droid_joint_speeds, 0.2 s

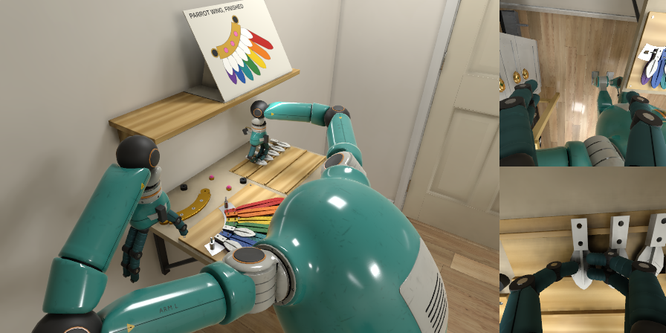R joints 88 92 -53 90 -84 87 -67, 538 -442 12, 3 1 -100, -4 -100 -1, 10, tips 0 -14 130, 12 13 131, -12 13 130. L joints 112 102 -27 130 -44 115 -19, 299 289 235, 0 0 -100, 0 -100 0, 126, tips 0 75 145, 12 -74 147, -12 -74 147. Torso joints 310. Base. Camera -172 605 774, 50 -69 -53, -82 -58 -2

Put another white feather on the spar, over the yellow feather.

[-0.01, 0.00, 0.00, 0.00, 0.00, -0.01, 0.00, 0.92, 0.000, 0.000, 0.000, 0.000, 0.000, 0.000, 0.000, 0.000, 0.000, 0.00, -0.01, 0.00, 0.00, 0.00, 0.00, 0.01, 0.00, 0.000, 0.000, 0.000, 0.000, 0.000, 0.000, 0.000, 0.000, 0.000, 0.000, 0.000, 0.000, 0.00]
